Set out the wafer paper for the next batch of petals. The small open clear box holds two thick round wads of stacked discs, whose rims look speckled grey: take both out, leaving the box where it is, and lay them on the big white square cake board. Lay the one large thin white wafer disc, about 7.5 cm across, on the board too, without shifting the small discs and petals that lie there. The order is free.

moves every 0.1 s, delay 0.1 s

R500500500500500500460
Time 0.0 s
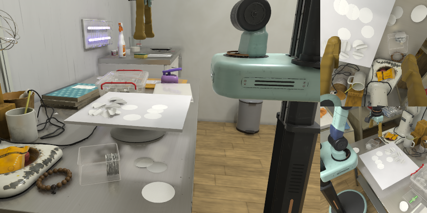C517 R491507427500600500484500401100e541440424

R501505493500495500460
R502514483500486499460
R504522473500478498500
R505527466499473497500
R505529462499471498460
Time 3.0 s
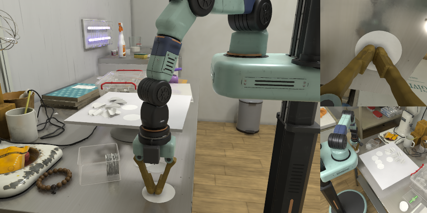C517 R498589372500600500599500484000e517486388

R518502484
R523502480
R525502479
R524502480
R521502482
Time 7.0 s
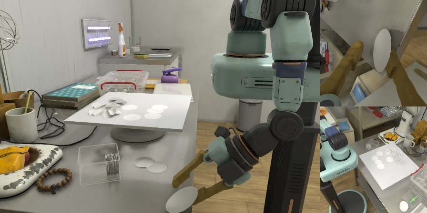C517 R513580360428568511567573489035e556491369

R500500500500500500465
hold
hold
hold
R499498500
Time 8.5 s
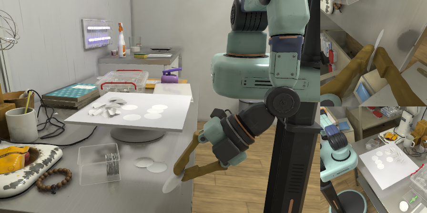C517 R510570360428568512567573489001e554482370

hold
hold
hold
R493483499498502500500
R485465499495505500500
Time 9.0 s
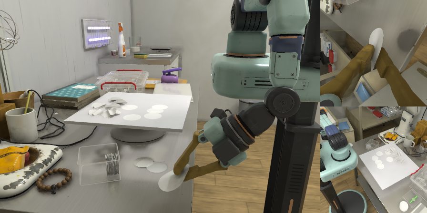C517 R510570360428568512567573489001e554482370

R478452504493508499500
R473449512494510499500
R470461529498513499500
R468476547502517498500
R470487557504519497500
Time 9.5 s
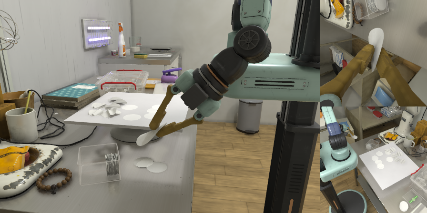C517 R497548368433572518566569471001e546462380

R472492561504520497500
R475495563504521497500
R478497564503522497500
R481499565502523497500
R484499565501524497500
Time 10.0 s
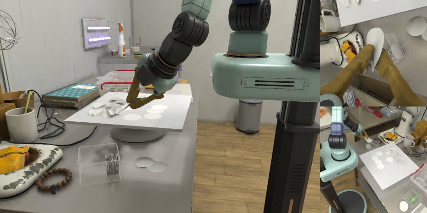C517 R483545401450575544556567451001e532457392

R489499566501524497500
R494500566500523498500
R500500567500523498500
R505499566500523498500
R509499566499523499500
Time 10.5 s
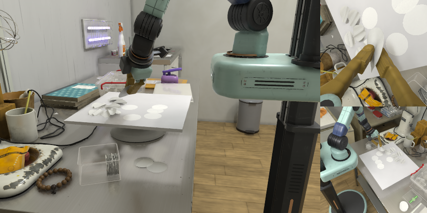C517 R479545436477577559535563431001e520456408

R511500566499523500500
R512500565499522501500
R513500564499522502500
R513501562499521503500
R513504556500519503500
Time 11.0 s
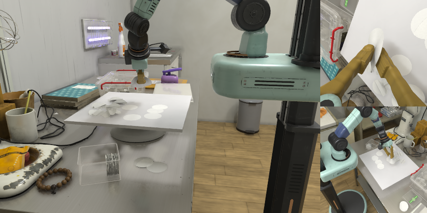C517 R485545470501580560504560420001e516458428

R509514536501512502500
R503523515501505501500
R499523499501501501500
R499517493501500501540
R499509494501500501540
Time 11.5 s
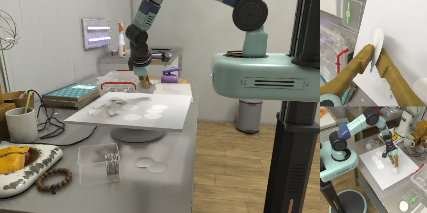C517 R488554482507580559490560420001e513465438

R500503498500500500540
R500500500500500500540
R500500501500500500540
R500500500500500500540
R500500500500500500540
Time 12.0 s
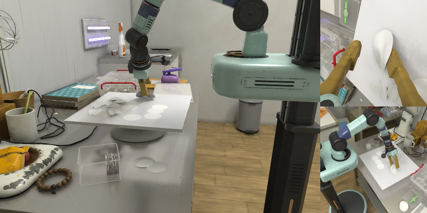C517 R488555481507580560490560421041e512467437

R500500500500500500540
R500500500500500500540
R500500500500500500540
R500500500500500500524
hold
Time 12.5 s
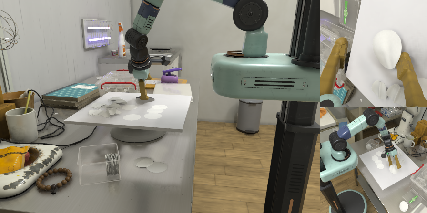C517 R488555481507580560490560421081e512467437

hold
hold
hold
hold
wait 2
R500502499494500501500
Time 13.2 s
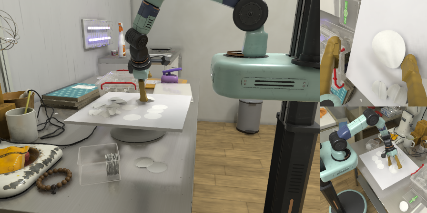C517 R488555481507580560490560421100e512467437

R500501497489500501500
R500489498489500501500
R499477495491500501460
R496476478491497500460
R493484458490494498460
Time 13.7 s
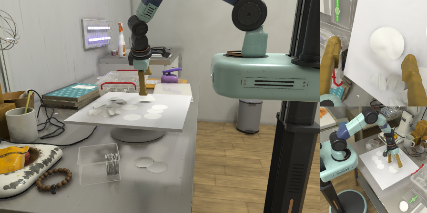C517 R487549478506589546489546412100e516461439

R491495445490492497500
R489503439491491496466
R489506437492491497500
R489507437492491498500
R490507437491491498500
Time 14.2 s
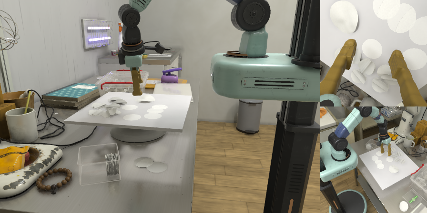C517 R482548448504594534505533406056e517457428

R490507436491491499500
R489507436491492500500
R489507436490492500500
R489507437489493501500
R489508437489494502500
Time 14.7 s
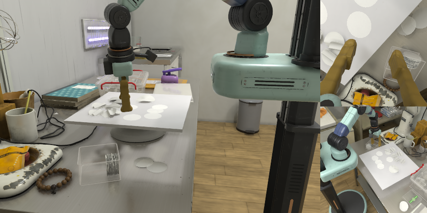C517 R476551415501598520520519404056e515461414

R489513438489495501500
R490519441488496500500
R492524453489498500500
R495524468492499499500
R497516483
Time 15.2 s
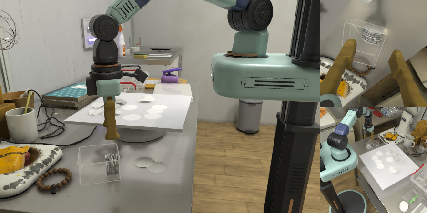C517 R471560386499600503527503404056e512473403

hold
R500501499
hold
hold
R499510492495501499500
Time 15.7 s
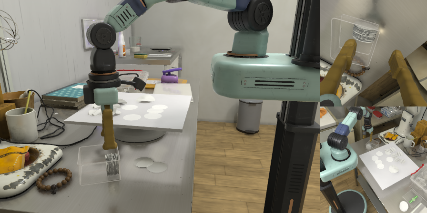C517 R471563384500600501527501404056e511478402

R499519485492502498500
R499520486493502498500
R499517490495501499500
R499514495
R500511499498500500500
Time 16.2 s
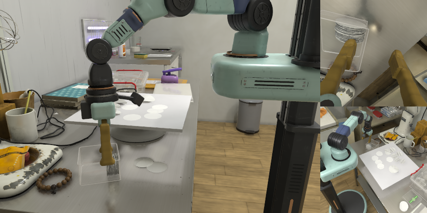C517 R471571378503600491525491404056e509486401

R499506505
R497502510
R497500513
R497500513
R496500513
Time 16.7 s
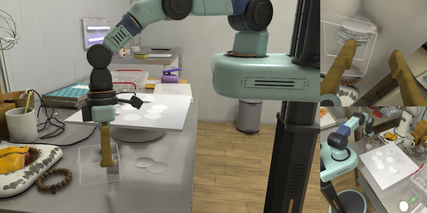C517 R469573382502599489525489404056e508487403

R497501512
R498501508
R499500503
R498496504502500501500
R497493508504500501500
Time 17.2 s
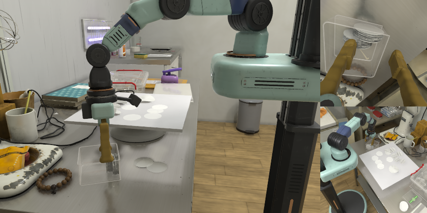C517 R468573386502599490525489404056e507487406

R494496515507500502500
R492500519508500502500
R495501513506500501500
hold
hold
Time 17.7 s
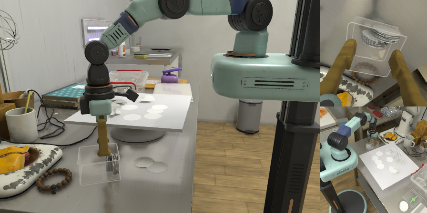C517 R465572393500600500525500403056e507487406

R500500500
hold
hold
R500510500
R500519500
R500523500
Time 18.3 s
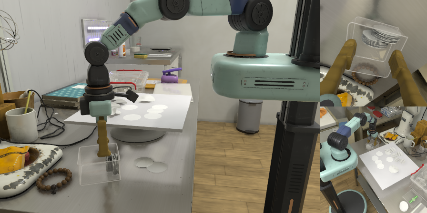C517 R466574393500600500525500403056e507488406

R500521500
R500513500
hold
hold
R500499500500500501495
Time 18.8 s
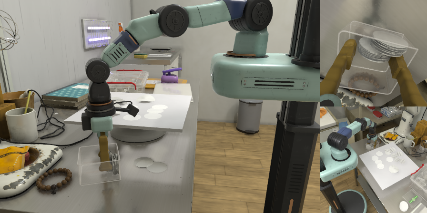C517 R466582393500600500525500403056e507497406

R500500500
hold
R500500500500500500505
hold
hold
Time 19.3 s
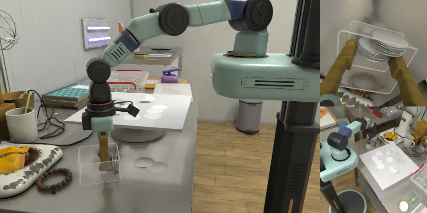C517 R466582392499600500525500403053e507496406

R500497500
R500482500500500499500
R500466500
R500459501
R501463501500500500500
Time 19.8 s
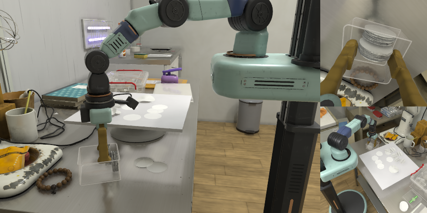C517 R465575392500600500525500403052e507489406

R501477500
R501492500
hold
hold
R501489504503495503500
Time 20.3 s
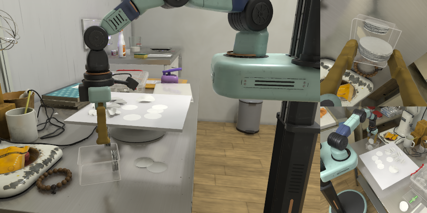C517 R466564392500600500525500403052e508481406

R502478508506490507500
R505470512508485511500
R508469516509482512500
R513475524509481510500
R517483533508481508500
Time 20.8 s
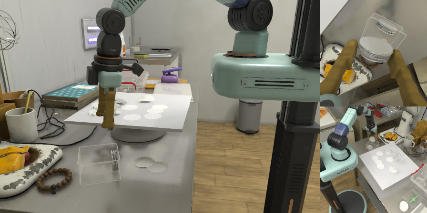C517 R467553397484598509543515411052e515464407

R522492542505483506500
R527498548502486504500
R530500551498490503500
R530500550495495503500
R526501543493500503500
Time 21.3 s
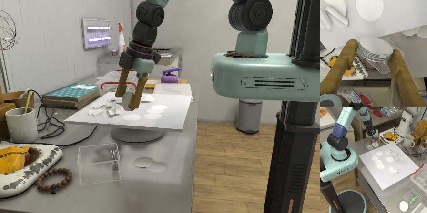C517 R479549419470595506564525427052e524450419

R521501536492504503500
R518500533492506504500
R519499535490509505500
R521500539487512506500
R522500540486514508500
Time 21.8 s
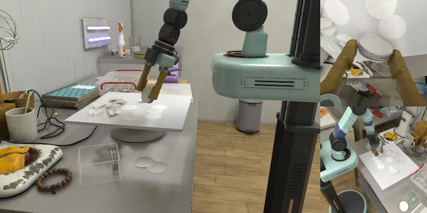C517 R491549438462592493557517420052e531447436

R522500540486515510500
R521499541486515512500
R521500542486515514500
R521505541489512516500
R519511537493509516500
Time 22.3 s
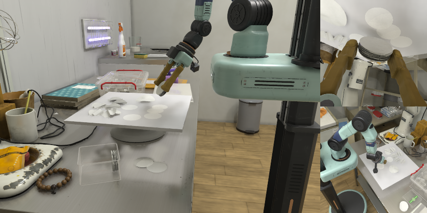C517 R503548459441578481533502406052e543453459

R513519524497505510500
R506525511
R501521504
R500511501500501499500
R503506501
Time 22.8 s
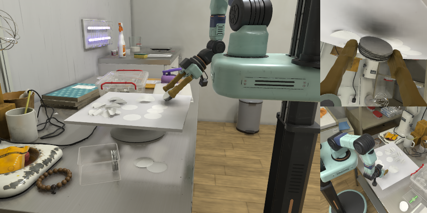C517 R508557469428566481526500403052e552468472

R506505503
R507505503
R507506502
R505508501
R504508501
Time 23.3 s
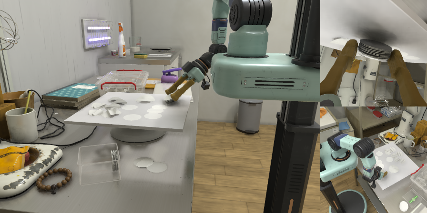C517 R511560470428566481525500403053e554470474

R502506501
hold
hold
hold
R500500500500500500515
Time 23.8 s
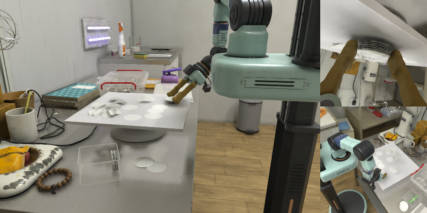C517 R512562470428567481525500403052e555472475

R500500500500500500514
hold
hold
hold
hold
R502492500
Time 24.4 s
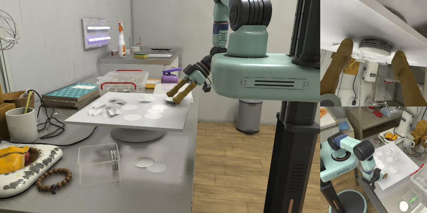C517 R512562470428567481525500403066e555472475

R504475500
R500467492501499495490
R489475474503497486500
R480489460506493480500
R477498456510489480500
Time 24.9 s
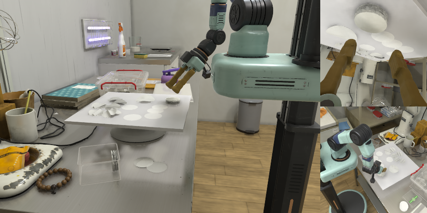C517 R510551464438577482528499404056e551458466

R478502459513485483500
R479503461514484486500
R479502462514484489500
R478502462514485490500
R479502465513488492500
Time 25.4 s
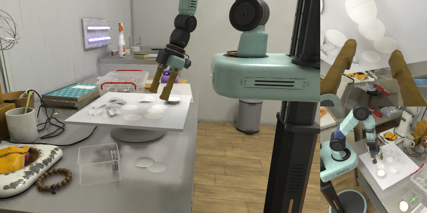C517 R498552443466594492553511416056e532448442

R482501471509492496500
R487501477506495497500
R489501480505497497500
R488501481505497498500
R483502476506500498500
